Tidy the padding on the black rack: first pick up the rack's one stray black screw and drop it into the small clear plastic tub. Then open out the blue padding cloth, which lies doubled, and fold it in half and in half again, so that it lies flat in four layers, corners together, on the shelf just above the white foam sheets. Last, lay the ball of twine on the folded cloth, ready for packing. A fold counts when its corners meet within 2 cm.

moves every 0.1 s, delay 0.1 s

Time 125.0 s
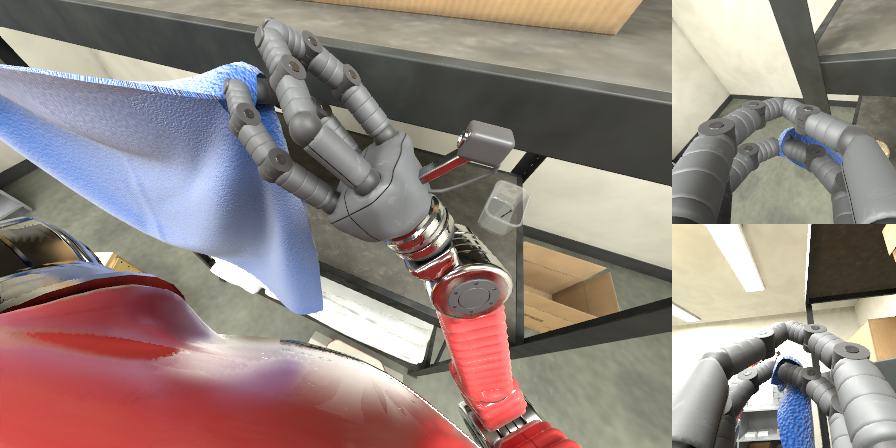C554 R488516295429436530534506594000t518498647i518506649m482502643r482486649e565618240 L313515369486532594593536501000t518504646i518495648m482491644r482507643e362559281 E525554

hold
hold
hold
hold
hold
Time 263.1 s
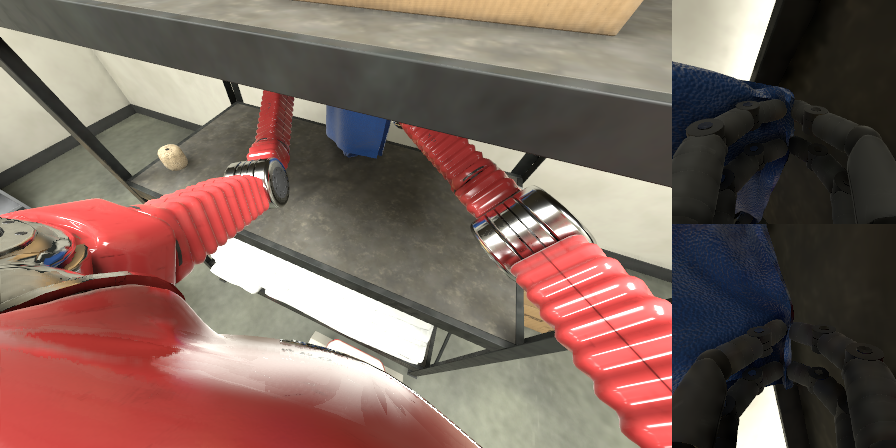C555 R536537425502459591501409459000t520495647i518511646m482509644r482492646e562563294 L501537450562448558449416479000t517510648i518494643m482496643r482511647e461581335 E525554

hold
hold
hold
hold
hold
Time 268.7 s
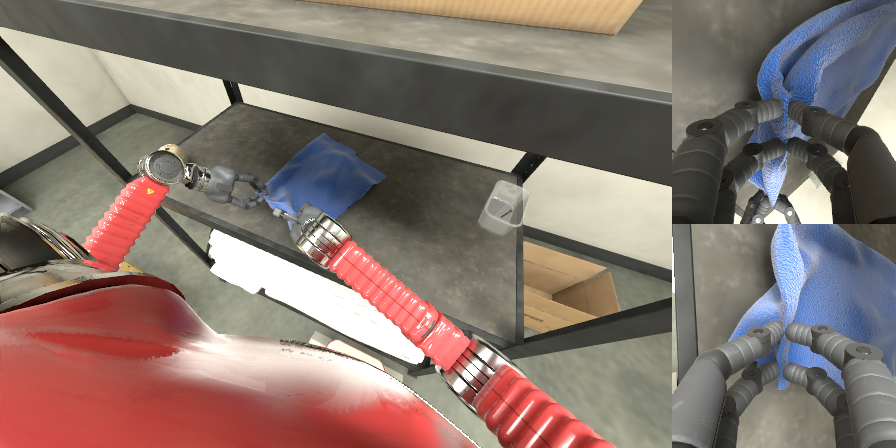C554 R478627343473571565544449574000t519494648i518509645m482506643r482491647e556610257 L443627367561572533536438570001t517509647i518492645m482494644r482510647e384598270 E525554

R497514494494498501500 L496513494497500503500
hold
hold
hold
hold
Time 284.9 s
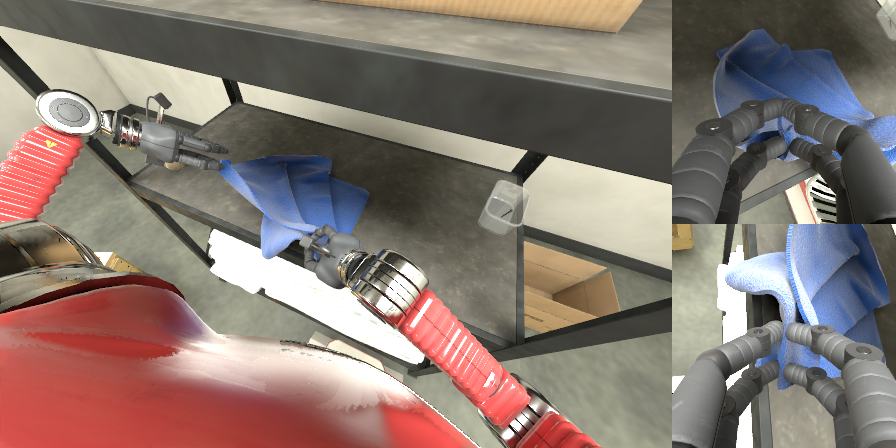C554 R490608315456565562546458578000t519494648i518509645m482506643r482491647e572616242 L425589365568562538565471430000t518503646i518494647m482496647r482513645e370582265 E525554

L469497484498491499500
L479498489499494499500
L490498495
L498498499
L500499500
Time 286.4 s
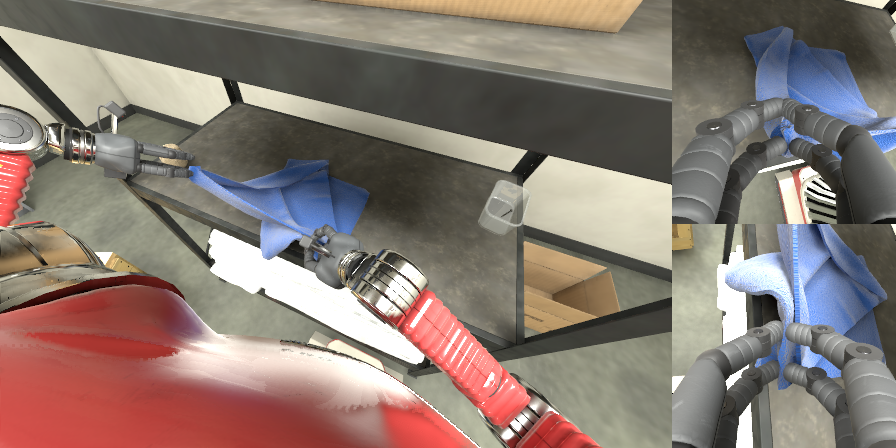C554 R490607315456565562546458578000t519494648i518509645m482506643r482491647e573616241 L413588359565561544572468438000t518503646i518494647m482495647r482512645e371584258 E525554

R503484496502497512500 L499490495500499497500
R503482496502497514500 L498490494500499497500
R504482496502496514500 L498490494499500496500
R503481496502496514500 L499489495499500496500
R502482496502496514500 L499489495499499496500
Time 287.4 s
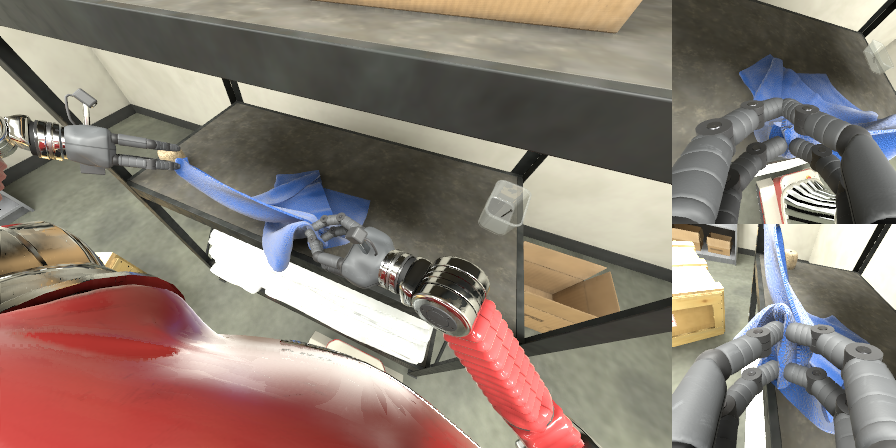C554 R492589311424530558553476582000t519494648i518509645m482506643r482491647e585616228 L412578354572554544568458440000t518503646i518494647m482496647r482512645e372585256 E525554

R502481495503496515500e514496491 L499489495499499496500
R502480495502496514500e512496493 L499487493500499496500
R501478495502496514500 L498484492500500496500
R500474495503496514500 L497482492500500496500
R500472494503496514500 L497479491500500496500
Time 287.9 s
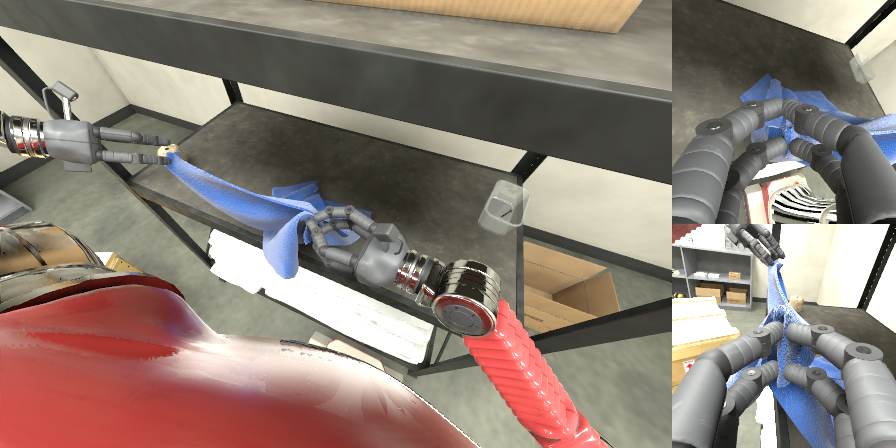C554 R492578308415507553552487585000t518494648i518509645m482506643r482491647e591615225 L411571351575548545565453441000t518503646i518494647m482496647r482512645e372586255 E525554

R499469493502495514500 L497477489500500495500e497495497
R498468492502495514500 L497475489500500495500e497496498
R498467492503495514500 L497475489500500496500
R498467493503495514500 L498475489500500496500
R498468493502495514500 L498476489500500495500
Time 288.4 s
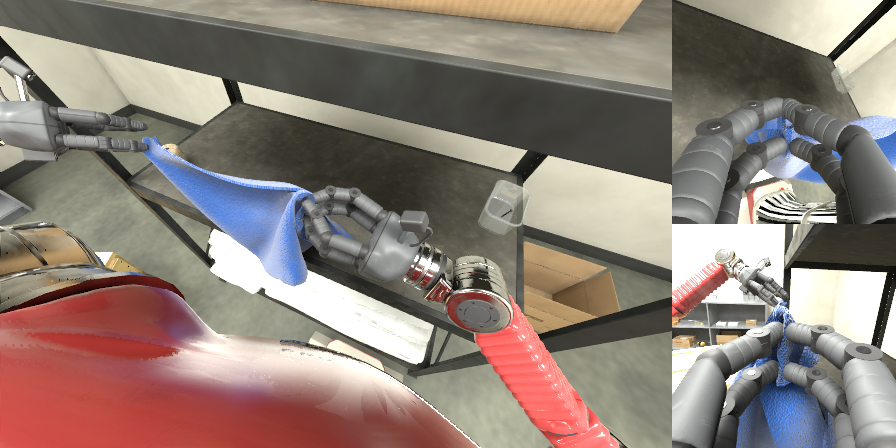C554 R492561304412483545546495588000t518494648i518509645m482506643r482491647e593613228 L410559345579542545562448441000t518503646i518494647m482496647r482512645e371584254 E525554

R498473493502496512500 L498479491501500496500
R498479495502497509500 L498484493501500497500
R499488497 L499491496
R499495499
R499498500500500501500
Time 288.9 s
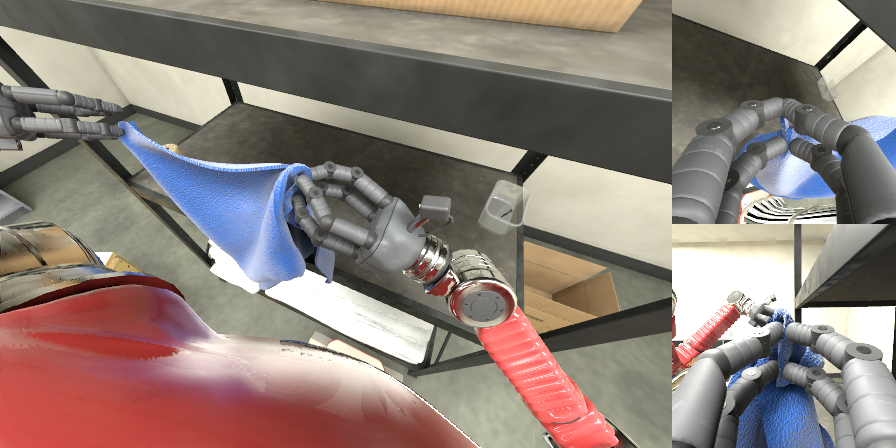C554 R491550302414468540542499591000t518494648i518509645m482506643r482491647e592613231 L409551342581538546559445441000t518503646i518494647m482496647r482512645e371583255 E525554

L500499499
R500499499
hold
hold
hold
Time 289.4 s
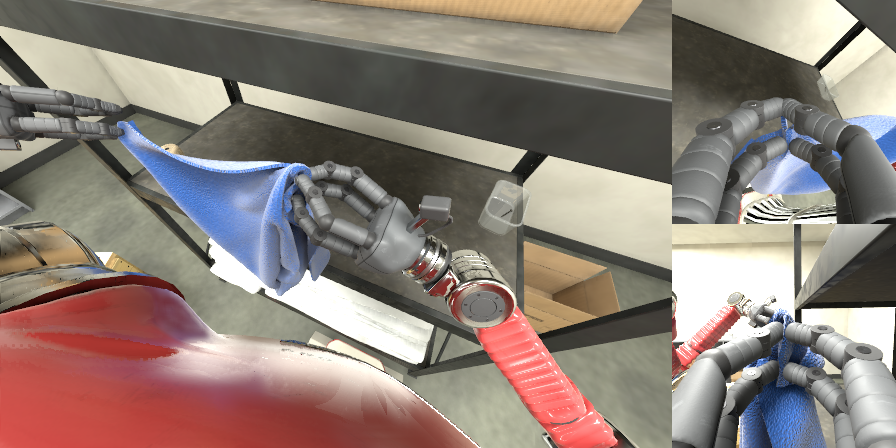C554 R491550302414468540542500591000t518494648i518509645m482506643r482491647e592613231 L409551341581538546559445441000t518503646i518494647m482496647r482512645e371584255 E525554

R500499499
hold
hold
hold
hold
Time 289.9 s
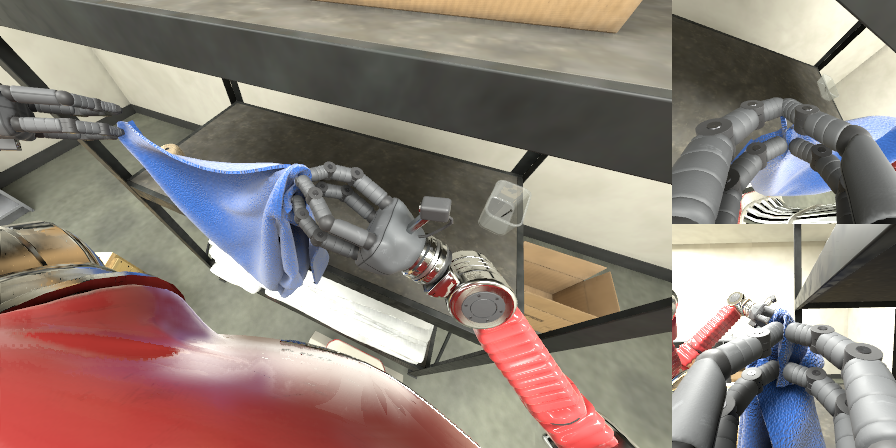C554 R491550302414468540542500591000t518494648i518509645m482506643r482491647e592613231 L409551341581538546559445441000t518503646i518494647m482496647r482512645e371584255 E525554

hold
hold
hold
hold
hold
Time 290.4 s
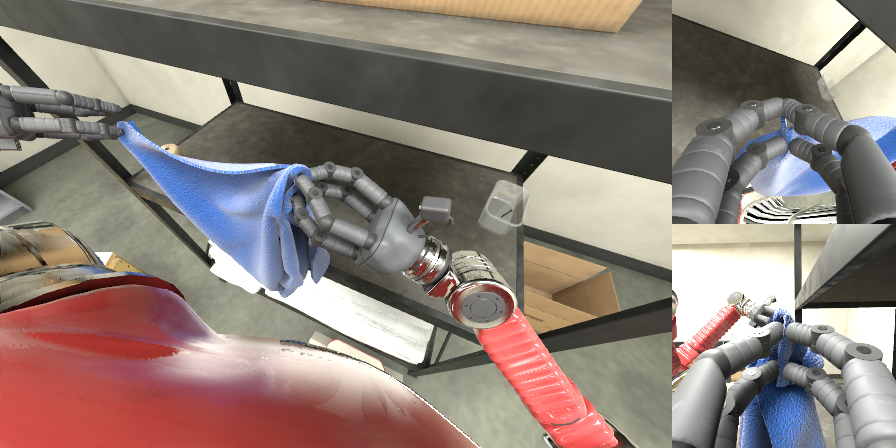C554 R491550302414468540542500591000t518494648i518509645m482506643r482491647e592613231 L409551341581538546559445441000t518503646i518494647m482496647r482512645e371584255 E525554

hold
hold
hold
hold
hold
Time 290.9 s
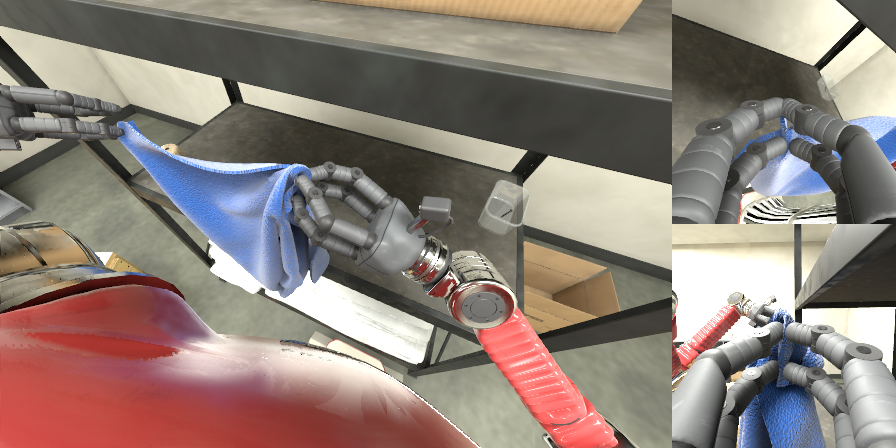C554 R491550302414468540542500591000t518494648i518509645m482506643r482491647e592613231 L409551341581538546559445441000t518503646i518494647m482496647r482512645e371584255 E525554

hold
hold
hold
hold
hold
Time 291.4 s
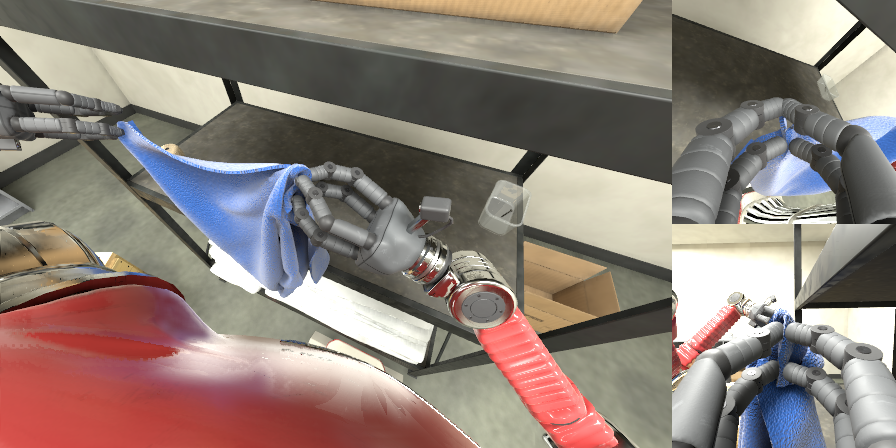C554 R491550302414468540542500591000t518494648i518509645m482506643r482491647e592613231 L409551341581538546559445441000t518503646i518494647m482496647r482512645e371584255 E525554

hold
hold
hold
hold
hold
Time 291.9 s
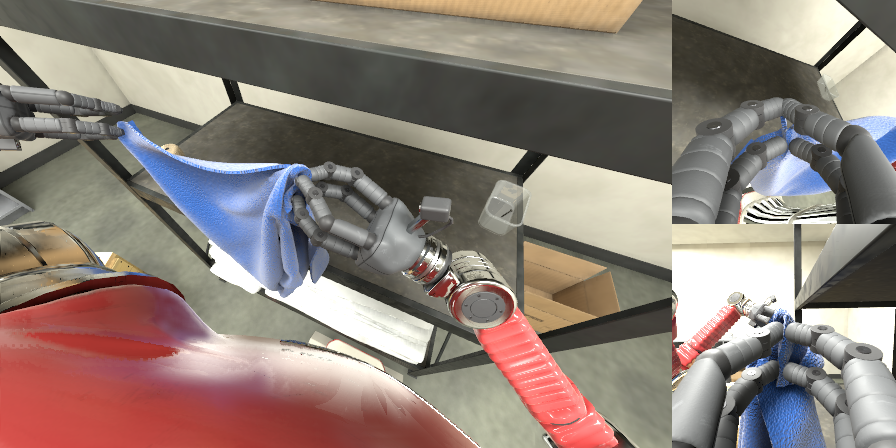C554 R491550302414468540542500591000t518494648i518509645m482506643r482491647e592613231 L409551341581538546559445441000t518503646i518494647m482496647r482512645e371584255 E525554

hold
hold
hold
hold
hold
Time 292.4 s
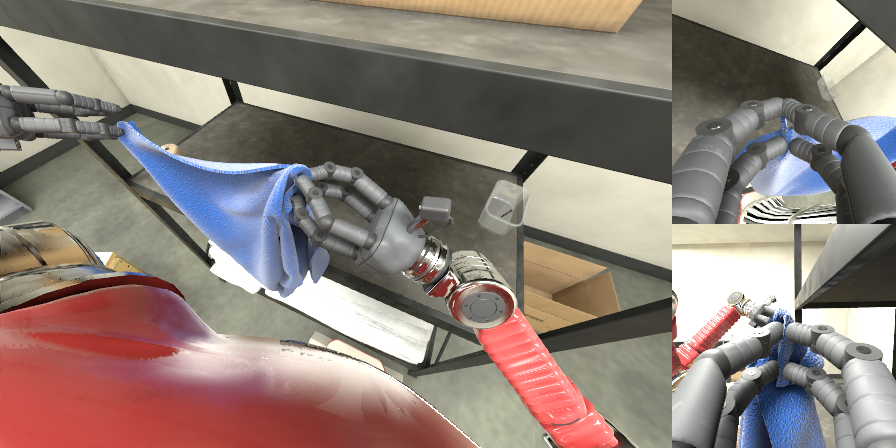C554 R491550302414468540542500591000t518494648i518509645m482506643r482491647e592613231 L409551341581538546559445441000t518503646i518494647m482496647r482512645e371584255 E525554

hold
hold
hold
hold
hold
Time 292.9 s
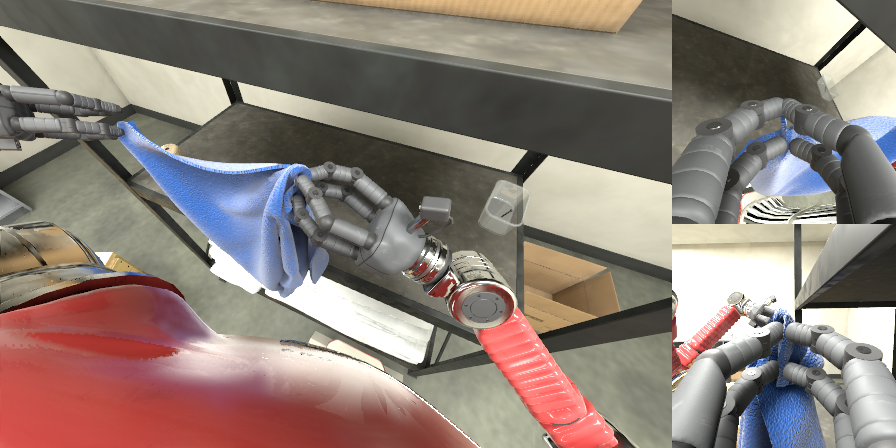C554 R491550302414468540542500591000t518494648i518509645m482506643r482491647e592613231 L409551341581538546559445441000t518503646i518494647m482496647r482512645e371584255 E525554

hold
hold
hold
hold
hold
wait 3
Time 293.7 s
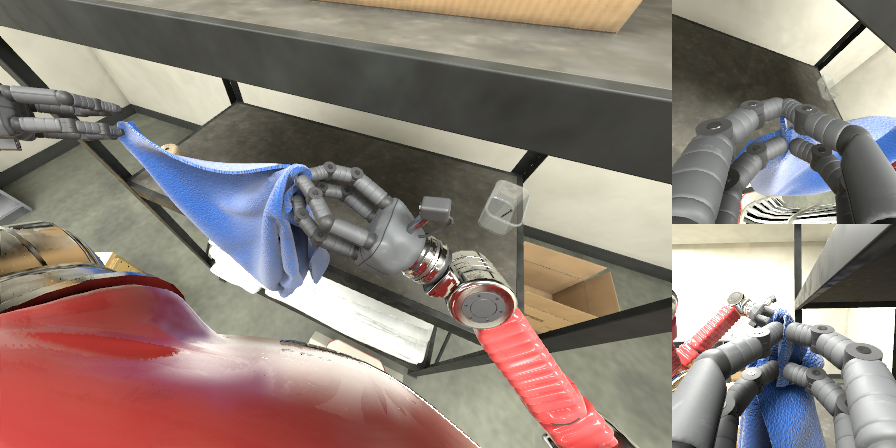C554 R491550302414468540542500591000t518494648i518509645m482506643r482491647e592613231 L409551341581538546559445441000t518503646i518494647m482496647r482512645e371584255 E525554

hold
hold
hold
hold
hold
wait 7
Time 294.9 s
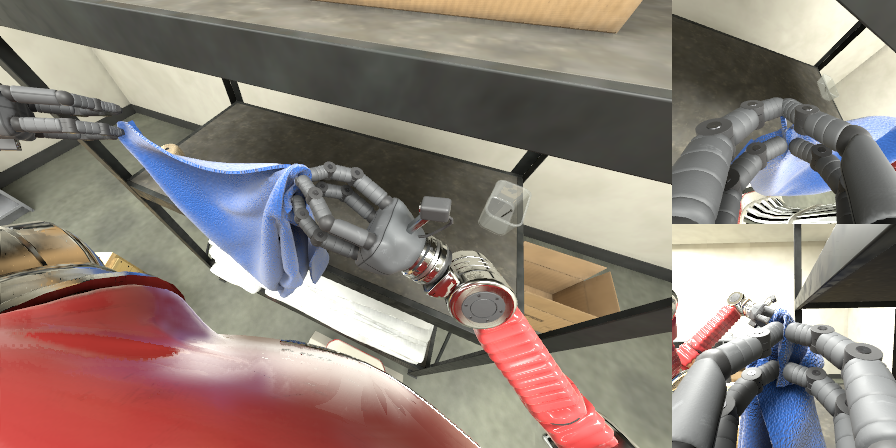C554 R491550302414468540542500591000t518494648i518509645m482506643r482491647e592613231 L409551341581538546559445441000t518503646i518494647m482496647r482512645e371584255 E525554

E501490
E503468
E506437
E509405
E511378
E513358
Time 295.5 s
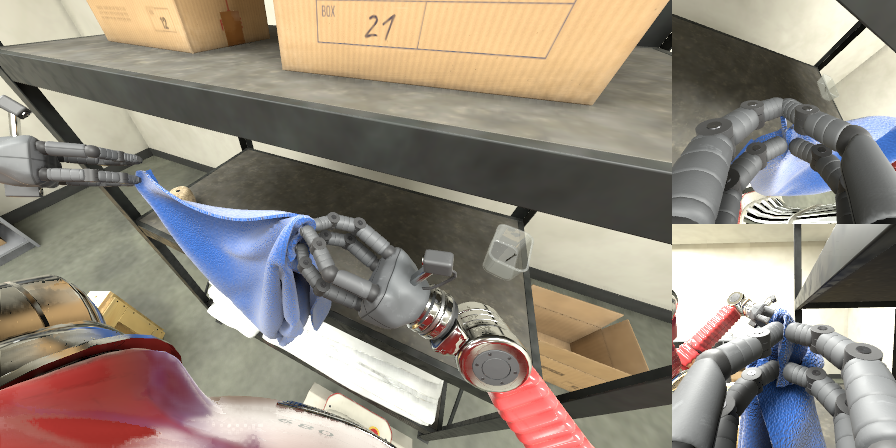C538 R493555298415468542544500590000t518494648i518509645m482506643r482491647e592618224 L412556340582538543557445439000t518503646i518494647m482496647r482512645e372589254 E526538

E514348
E514349
E513360
E511382
E508413
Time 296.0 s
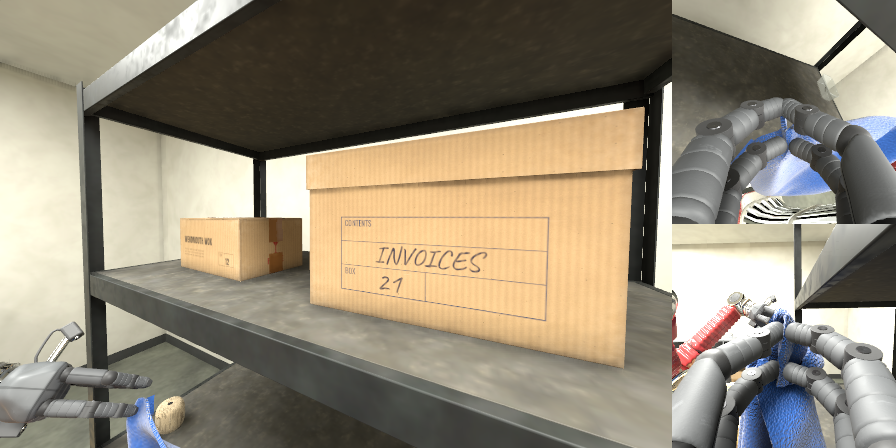C494 R498572296418468548551500586000t518494648i518509645m482506643r482491647e591635216 L420573344585538538553445436000t518503646i518494647m482496647r482512645e374606261 E530494

E505448
hold
hold
hold
hold
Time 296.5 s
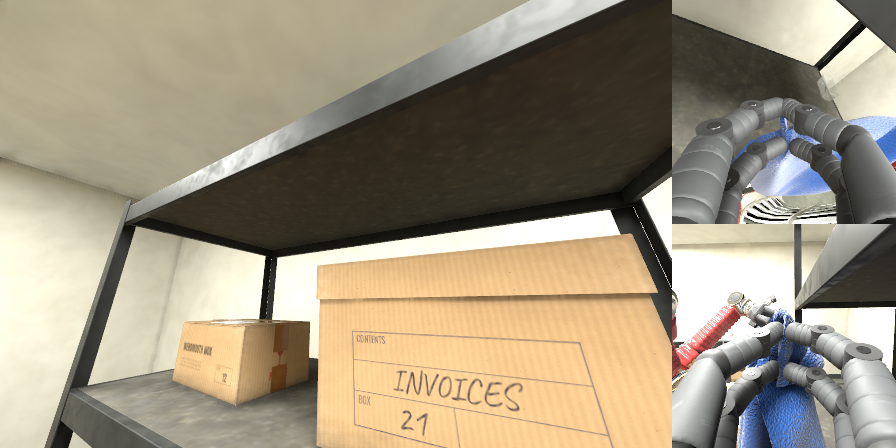C480 R499577298419468549552500585000t518494648i518509645m482506643r482491647e591640216 L422578347585538536552445434000t518503646i518494647m482496647r482512645e374611266 E532480

hold
hold
hold
hold
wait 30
E500501
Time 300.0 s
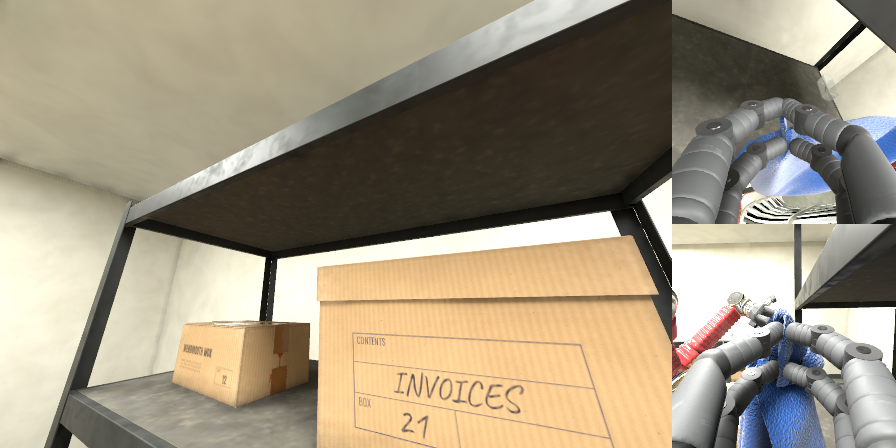C480 R499577298419468549552500585000t518494648i518509645m482506643r482491647e591640216 L422578347585538536552445434000t518503646i518494647m482496647r482512645e374611266 E532480

E501512
E504535
E509566
E513597
E517625
E520646
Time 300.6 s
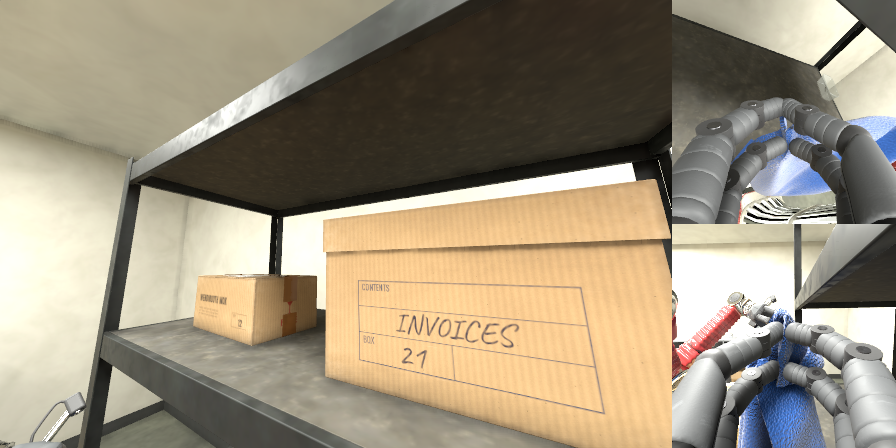C497 R502571296421468553556500583000t518494648i518509645m482506643r482491647e590634210 L427572348587538532549445432000t518503646i518494647m482496647r482512645e376605268 E534496

E521658
E521660
E520653
E518637
E516615
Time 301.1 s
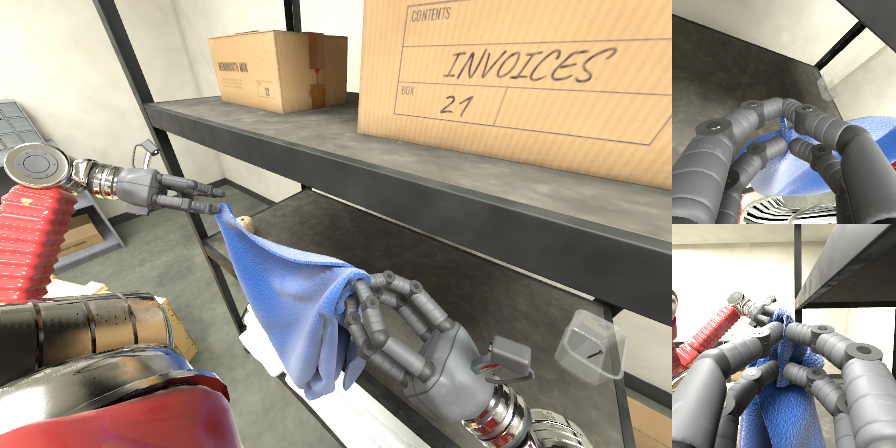C544 R509553299428468561565500576000t518494648i518509645m482506643r482491647e588616203 L441554359590538522541445427000t518503646i518494647m482496647r482512645e381587285 E540544

E512586
E507552
hold
hold
hold
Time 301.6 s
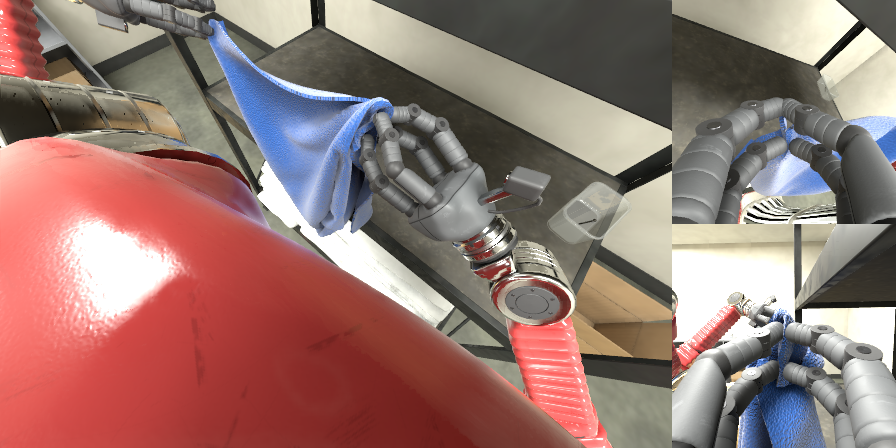C566 R513548304431468565569500573000t518494648i518509645m482506643r482491647e586610205 L447548368591538518537445425000t518503646i518494647m482496647r482512645e384581297 E543566

hold
hold
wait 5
L501486495500500497500
L503472490500500493500
L505462486500500491500e500498504
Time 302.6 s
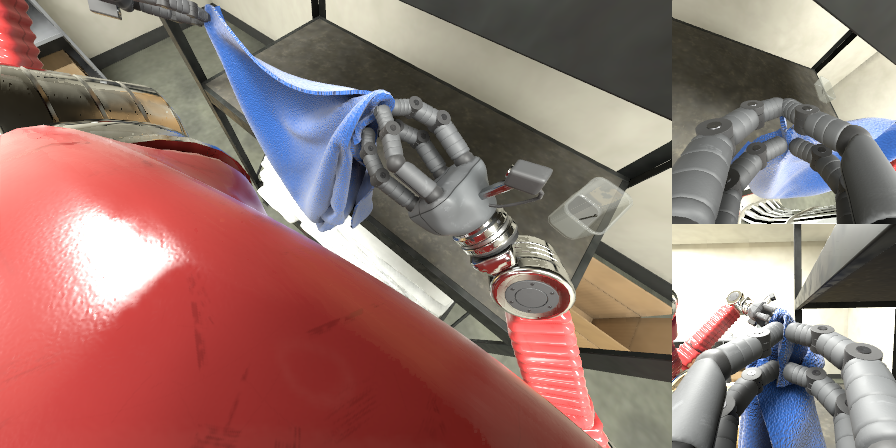C566 R513548304431468565569500573000t518494648i518509645m482506643r482491647e586610205 L448542366593533518535443425000t518503646i518494647m482496647r482512645e384581298 E543566

L505458485501500490500e499497505
L505455484501500489500e500497507
L505455484501500488500e501498509
L505455484501500488500e501497510
L506455484501500489500e500495511
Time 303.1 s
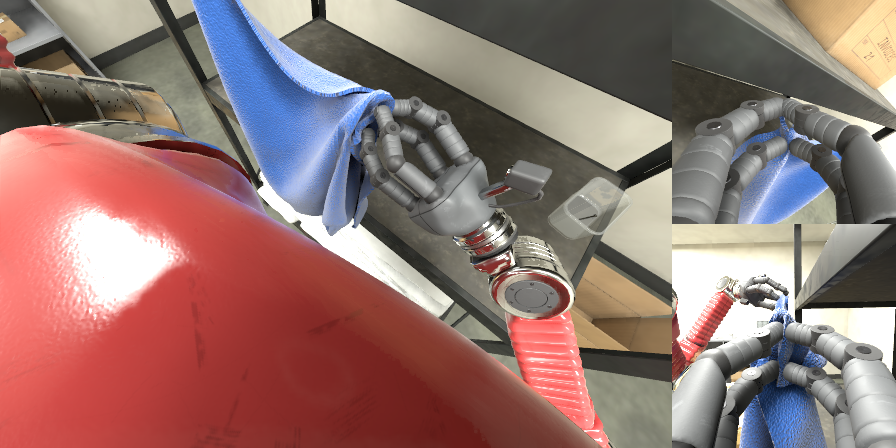C566 R513548304431468565569500573000t518494648i518509645m482506643r482491647e586610205 L451519358597514519524439425000t518503646i518494647m482496647r482512645e384579302 E543566

L506456484501500489500e500493511
L507457483500501489500e499492512
L511457481499502491500e498487515
L515459480499503494500e496482518
L520463479498505497500e495477519
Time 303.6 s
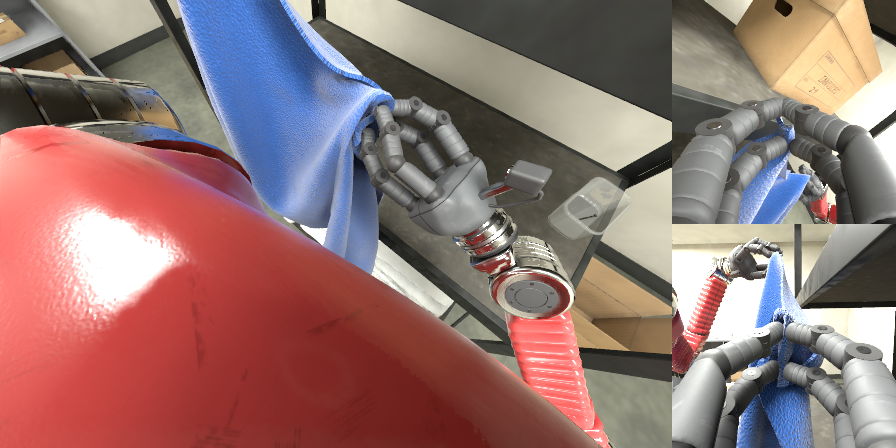C566 R513548304431468565569499573000t518494648i518509645m482506643r482491647e586610205 L456496348599499517512436424000t518503646i518494647m482496647r482512645e383572310 E543566

L523465478496507498500
L525467477496508499500
L525468477496508500500
L525467477496508500500
L526466476496508500500
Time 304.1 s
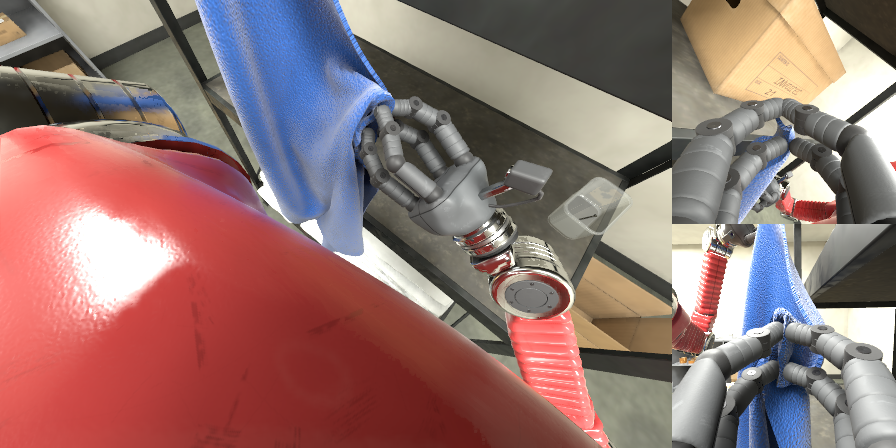C566 R513548304431468565569499573000t518494648i518509645m482506643r482491647e586610205 L469479336600500503502430428000t518503646i518494647m482496647r482513645e382555324 E543566

L525466477496508500500
L524468478496507500500
L519474482496506500500
L515480486497505500500
L507489493
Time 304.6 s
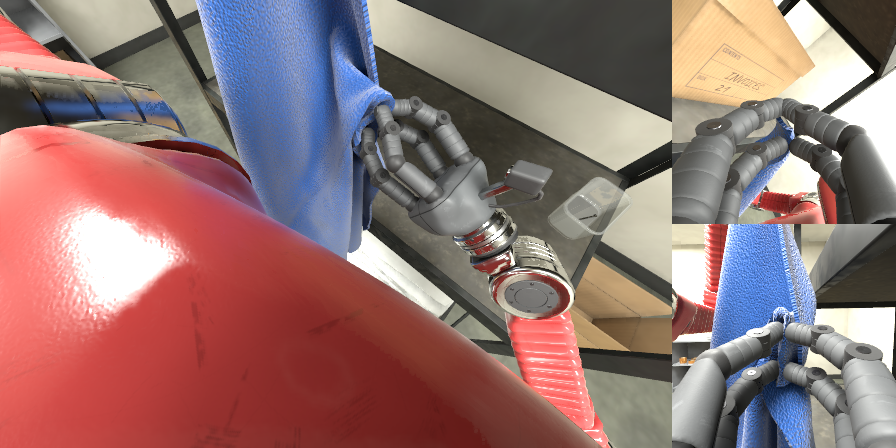C566 R513548304431468565569500573000t518494648i518509645m482506643r482491647e586610205 L481464325600501491495425434000t518503646i518494647m482496646r482513645e387537336 E543566

L501495497
L499498499
L499499500500500499500
L500499500
hold
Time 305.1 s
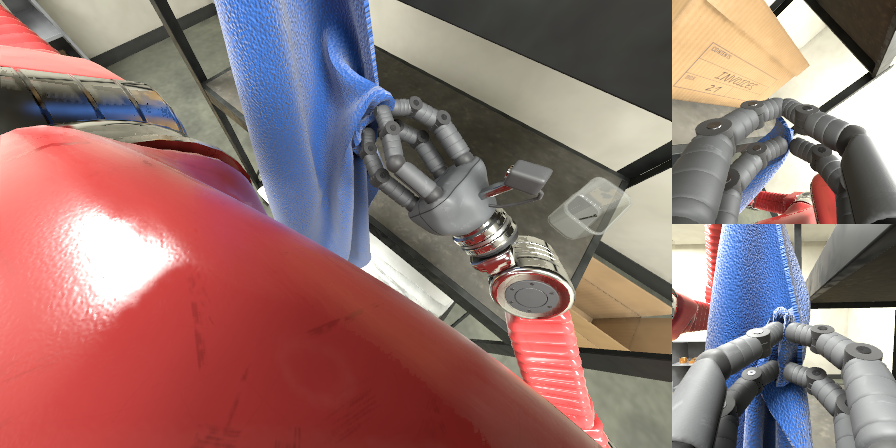C566 R513548304431468565569500573000t518494648i518509645m482506643r482491647e586610205 L481463324600500491494425434000t518503646i518494647m482496646r482513645e387537336 E543566

hold
hold
hold
Rt500534477i500460473m500466477r500542468
Rt500524484i500470483m500475486r500532479
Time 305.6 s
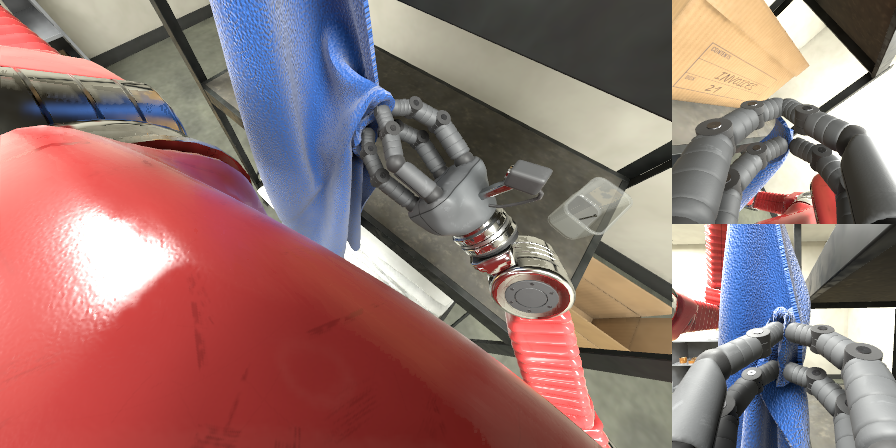C566 R513548304431468565569499573000t518494648i518509645m482506643r482491647e586610205 L482463324600500491494425434000t518503646i518494647m482496646r482513645e387537336 E543566

Rt500505494i500490496m500494498r500511493
Rt500493498i500505502m500507503r500496499
Rt500493498i500507502m500509503r500495499
Rt500494499i500509503m500510504r500496499
Rm500507502
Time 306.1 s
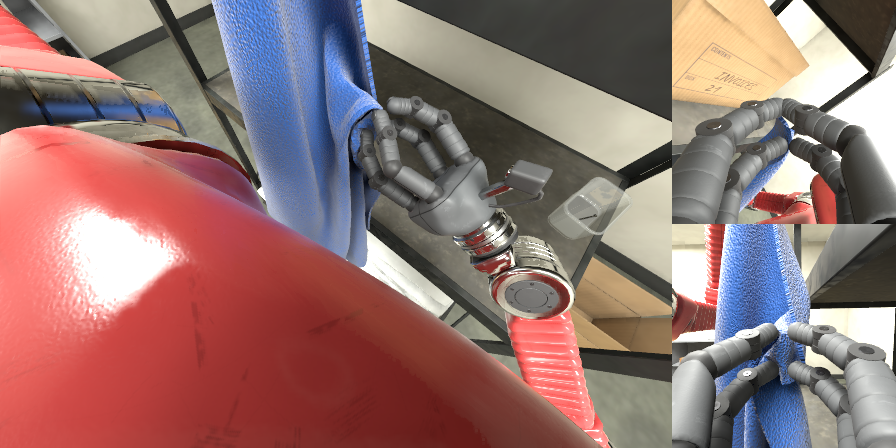C566 R513548304431468565569500573012t518486646i518514646m482514646r482486646e586610205 L482463324600500491494425434000t518503646i518494647m482496646r482513645e387537336 E543566

Rt500499501i500501501m500502501r500499500
Rt500498501i500502500m500502500r500497501
Rt500497500i500503499m500502499r500497500
Rm500502500r500497500
Ri500502500
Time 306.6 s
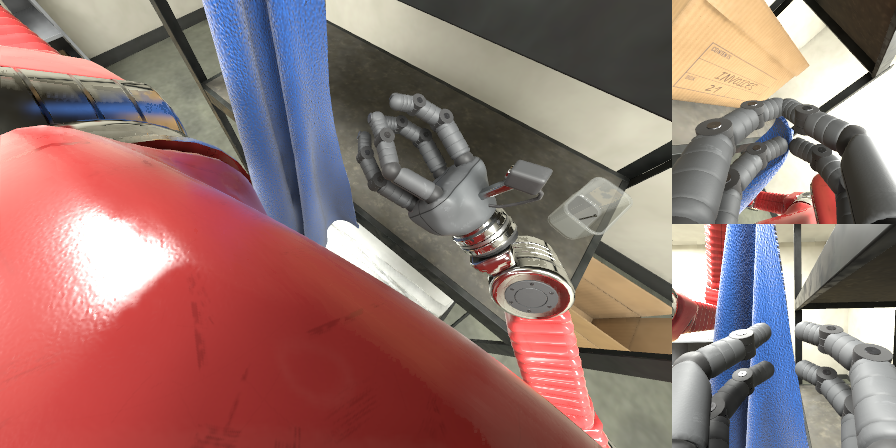C566 R513548304431467565569500573020t518482646i518518646m482518646r482482647e586610205 L482463324600500491494425434000t518503646i518494647m482496646r482513645e387537336 E543566

Rt500499500i500502500m500502500r500498500
Rt500498500i500503500m500503500r500497500
hold
hold
R500501498t500498500i500502500m500502500r500498500
